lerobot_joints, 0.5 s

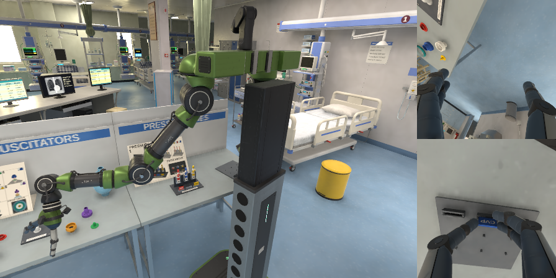R joints 38 -13 90 -31 -46 -125, 331 -464 806, 7 -1 -100, -23 97 -2, 27, tips 0 -23 145, 12 18 146, -12 25 147. L joints 63 33 61 -27 -97 -37, 320 820 987, 18 44 -88, -89 -30 -34, 126, tips 0 75 145, 12 -73 147, -12 -73 147. Torso joints 771. Base. Camera -603 794 1717, 67 -63 -39, -68 -73 2
{"right_j1.pos": 38.5, "right_j2.pos": -12.8, "right_j3.pos": 90.1, "right_j4.pos": -31.1, "right_j5.pos": -45.6, "right_j6.pos": -124.6, "right_grip.pos": 22, "right_thumb_x.pos": 0.0, "right_thumb_y.pos": -22.7, "right_thumb_z.pos": 144.7, "right_index_x.pos": 11.5, "right_index_y.pos": 18.5, "right_index_z.pos": 145.5, "right_middle_x.pos": -11.5, "right_middle_y.pos": 25.1, "right_middle_z.pos": 146.6, "left_j1.pos": 63.4, "left_j2.pos": 33.3, "left_j3.pos": 60.8, "left_j4.pos": -27.2, "left_j5.pos": -97.1, "left_j6.pos": -37.0, "left_grip.pos": 100, "left_thumb_x.pos": 0.0, "left_thumb_y.pos": 75.2, "left_thumb_z.pos": 145.4, "left_index_x.pos": 11.5, "left_index_y.pos": -73.0, "left_index_z.pos": 146.6, "left_middle_x.pos": -11.5, "left_middle_y.pos": -73.0, "left_middle_z.pos": 146.6, "t1.pos": 771.1, "forward.pos": 0.0, "left.pos": 0.0, "turn_left.pos": 0.0}

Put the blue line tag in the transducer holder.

{"right_j1.pos": 34.6, "right_j2.pos": -15.7, "right_j3.pos": 99.8, "right_j4.pos": -30.2, "right_j5.pos": -53.7, "right_j6.pos": -124.4, "right_grip.pos": 10, "right_thumb_x.pos": 0.0, "right_thumb_y.pos": -18.6, "right_thumb_z.pos": 143.7, "right_index_x.pos": 11.5, "right_index_y.pos": 18.2, "right_index_z.pos": 145.6, "right_middle_x.pos": -11.5, "right_middle_y.pos": 18.3, "right_middle_z.pos": 145.3, "left_j1.pos": 63.4, "left_j2.pos": 33.3, "left_j3.pos": 60.8, "left_j4.pos": -27.2, "left_j5.pos": -97.1, "left_j6.pos": -37.0, "left_grip.pos": 100, "left_thumb_x.pos": 0.0, "left_thumb_y.pos": 75.2, "left_thumb_z.pos": 145.4, "left_index_x.pos": 11.5, "left_index_y.pos": -73.1, "left_index_z.pos": 146.5, "left_middle_x.pos": -11.5, "left_middle_y.pos": -73.1, "left_middle_z.pos": 146.5, "t1.pos": 771.1, "forward.pos": 0.0, "left.pos": 0.0, "turn_left.pos": 0.0}
